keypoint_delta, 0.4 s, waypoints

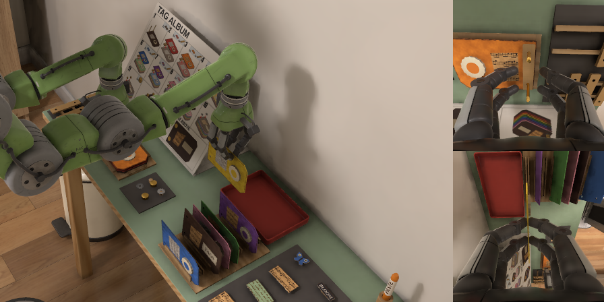R 85 1041 1079, 0 100 0, -81 0 -59, 0, tips 19 -7 146, 18 6 146, -18 6 146, -18 -7 146. L -216 1199 1311, 1 100 0, -58 1 81, 34, tips 18 25 146, 18 -25 146, -18 -25 146, -18 24 146. Base. Camera 1239, 5 70 72, 100 -8 0

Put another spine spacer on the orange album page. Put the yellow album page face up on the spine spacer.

R500500500t500513494i500481490m500482491r500518491 L479452474500499562560497477t500529500i500472500m500472500r500529500 B499500500
